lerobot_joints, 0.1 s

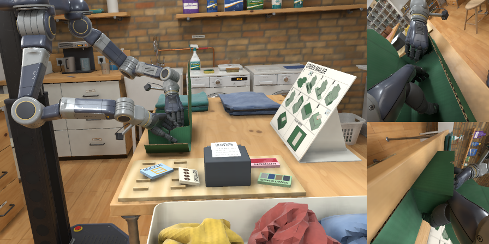R joints 85 25 -97 86 71 -39 -122, 519 -173 881, 77 -4 -64, 3 100 -2, 0, tips 15 34 124, 20 47 125, 4 49 124, -12 49 121, -27 48 109. L joints 19 47 -74 64 72 -56 -50, 495 -26 877, 1 0 -100, -15 99 0, 75, tips 15 -2 124, 21 -92 125, 4 -91 125, -12 -92 121, -28 -94 108. Torso joints 695. Base. Camera 627 -1327 1283, -6 96 -28, 100 5 -5
{"right_j1.pos": 84.8, "right_j2.pos": 25.0, "right_j3.pos": -97.3, "right_j4.pos": 85.9, "right_j5.pos": 71.2, "right_j6.pos": -38.7, "right_j7.pos": -121.8, "right_grip.pos": 0, "right_thumb_x.pos": 14.8, "right_thumb_y.pos": 34.1, "right_thumb_z.pos": 124.5, "right_index_x.pos": 20.5, "right_index_y.pos": 47.5, "right_index_z.pos": 124.6, "right_middle_x.pos": 3.7, "right_middle_y.pos": 49.4, "right_middle_z.pos": 124.4, "right_ring_x.pos": -12.5, "right_ring_y.pos": 48.5, "right_ring_z.pos": 121.4, "right_little_x.pos": -27.2, "right_little_y.pos": 48.4, "right_little_z.pos": 109.1, "left_j1.pos": 18.6, "left_j2.pos": 46.6, "left_j3.pos": -73.5, "left_j4.pos": 63.9, "left_j5.pos": 71.7, "left_j6.pos": -56.2, "left_j7.pos": -49.6, "left_grip.pos": 78, "left_thumb_x.pos": 14.9, "left_thumb_y.pos": -2.0, "left_thumb_z.pos": 124.1, "left_index_x.pos": 21.0, "left_index_y.pos": -92.0, "left_index_z.pos": 125.5, "left_middle_x.pos": 4.1, "left_middle_y.pos": -91.5, "left_middle_z.pos": 125.0, "left_ring_x.pos": -12.1, "left_ring_y.pos": -92.2, "left_ring_z.pos": 121.4, "left_little_x.pos": -27.6, "left_little_y.pos": -93.8, "left_little_z.pos": 107.6, "t1.pos": 694.7, "forward.pos": 0.0, "left.pos": 0.0, "turn_left.pos": 0.0}

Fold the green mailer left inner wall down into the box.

{"right_j1.pos": 85.4, "right_j2.pos": 24.2, "right_j3.pos": -97.2, "right_j4.pos": 82.8, "right_j5.pos": 77.1, "right_j6.pos": -38.0, "right_j7.pos": -130.3, "right_grip.pos": 0, "right_thumb_x.pos": 16.3, "right_thumb_y.pos": 44.5, "right_thumb_z.pos": 121.6, "right_index_x.pos": 20.3, "right_index_y.pos": 42.5, "right_index_z.pos": 122.8, "right_middle_x.pos": 3.7, "right_middle_y.pos": 49.2, "right_middle_z.pos": 124.3, "right_ring_x.pos": -12.4, "right_ring_y.pos": 47.9, "right_ring_z.pos": 121.1, "right_little_x.pos": -27.0, "right_little_y.pos": 48.3, "right_little_z.pos": 109.0, "left_j1.pos": 17.6, "left_j2.pos": 46.5, "left_j3.pos": -73.4, "left_j4.pos": 62.2, "left_j5.pos": 71.8, "left_j6.pos": -55.8, "left_j7.pos": -50.2, "left_grip.pos": 78, "left_thumb_x.pos": 14.8, "left_thumb_y.pos": -1.4, "left_thumb_z.pos": 124.1, "left_index_x.pos": 21.0, "left_index_y.pos": -92.3, "left_index_z.pos": 125.7, "left_middle_x.pos": 4.0, "left_middle_y.pos": -92.3, "left_middle_z.pos": 125.7, "left_ring_x.pos": -12.3, "left_ring_y.pos": -91.6, "left_ring_z.pos": 121.8, "left_little_x.pos": -27.3, "left_little_y.pos": -93.2, "left_little_z.pos": 108.0, "t1.pos": 693.7, "forward.pos": 0.0, "left.pos": -0.1, "turn_left.pos": 0.0}
